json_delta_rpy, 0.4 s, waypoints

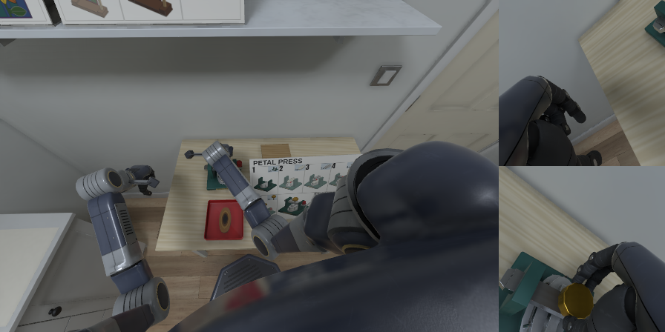R 560 -128 123, -1 1 -100, 89 -45 -1, 33, tips 15 23 124, 24 71 125, 6 71 124, -9 40 58, -21 40 53. L 529 160 193, -1 10 -99, -92 40 5, 23, tips 15 -21 124, 15 -73 125, 6 -44 74, -10 -40 66, -21 -39 60. Base. Head -27 57. Camera 96 -31 788, 49 -25 -84, -46 -89 0

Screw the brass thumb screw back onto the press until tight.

{"right": {"position": {"x": 0.1, "y": 1.2, "z": -0.8}, "rotation": {"roll": -0.6, "pitch": 0.0, "yaw": -52.8}, "grip": 0.19, "thumb": {"thumb_x": 3.8, "thumb_y": 30.5, "thumb_z": -10.2}, "index": {"index_x": -2.4, "index_y": -16.2, "index_z": -4.2}, "middle": {"middle_x": -0.4, "middle_y": -13.8, "middle_z": -4.8}, "ring": {"ring_x": -0.6, "ring_y": 1.7, "ring_z": -1.5}, "little": {"little_x": 0.0, "little_y": 1.0, "little_z": -0.8}}, "left": {"position": {"x": 0.4, "y": 0.1, "z": -0.1}, "grip": 0.23, "thumb": {"thumb_x": 0.1, "thumb_y": 0.0, "thumb_z": 0.0}, "index": {"index_x": -0.1, "index_y": 1.0, "index_z": -0.1}, "middle": {"middle_x": -0.1, "middle_y": -0.4, "middle_z": -0.3}, "ring": {"ring_x": -0.1, "ring_y": 0.0, "ring_z": -0.1}, "little": {"little_x": 0.3, "little_y": 0.1, "little_z": 0.0}}}
